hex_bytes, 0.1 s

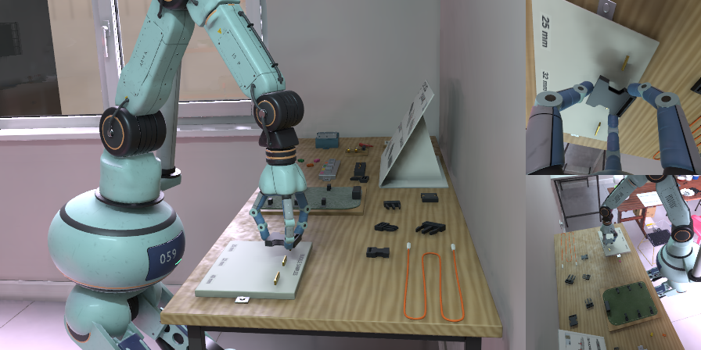R 22 419 1237, 0 100 0, 93 0 -36, 58, tips 0 -41 147, 29 16 148, -33 18 149. Base. Camera 482, -1 23 97, 100 5 0

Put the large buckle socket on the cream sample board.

78A7F88068017F67DDB1B800800800800800800800800800800800800
